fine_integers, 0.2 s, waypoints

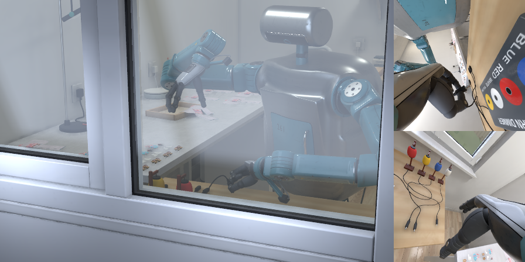R 420 -202 259, 0 0 -100, 100 0 0, 96, tips 15 -12 123, 21 106 124, 4 106 125. L 477 96 86, 60 -59 -55, 61 77 -16, 1, tips 18 -34 106, 19 -57 107, 6 -43 68. Camera 1492 1546 703, -52 -82 -25, -84 54 -1
42046,-20155,25863,-22207,-22216,0,9600,1501,-1191,12311,2123,10562,12426,403,10615,12531,47729,9604,8635,6335,21088,-5550,138,1780,-3378,10597,1851,-5693,10743,641,-4339,6814

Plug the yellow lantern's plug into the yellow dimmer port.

42058,-20185,25858,-22218,-22204,-1,9600,1501,-1190,12311,2123,10560,12426,403,10614,12531,49232,11965,8635,7934,18444,-5741,47,1776,-3457,10466,1861,-5526,10648,636,-4339,6803
